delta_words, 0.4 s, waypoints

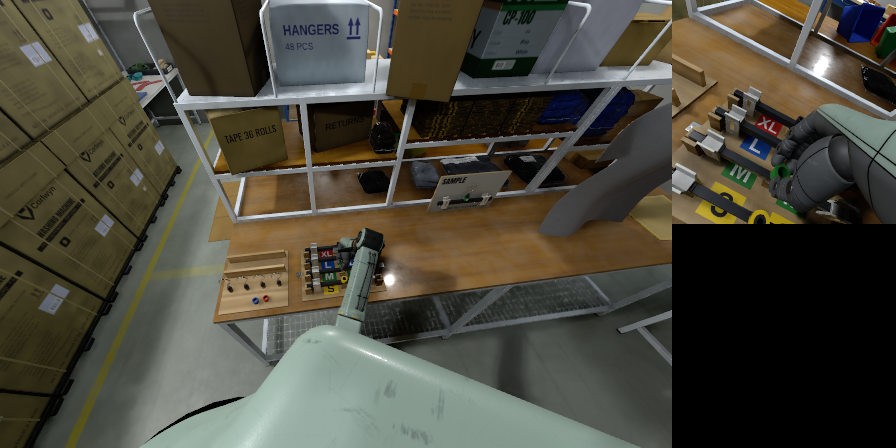R 27 810 497, -18 96 -22, -14 20 97, 13, tips 20 40 148, 31 71 150, 7 73 149, -13 52 67. Base. Head -69 49. Camera 911, 0 75 66, 100 0 0

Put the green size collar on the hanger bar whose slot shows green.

R left 2 down 5 near 1 tipaway 7 tipright 3 close 12t501512497i498493497m500493497r500500500 B500500500
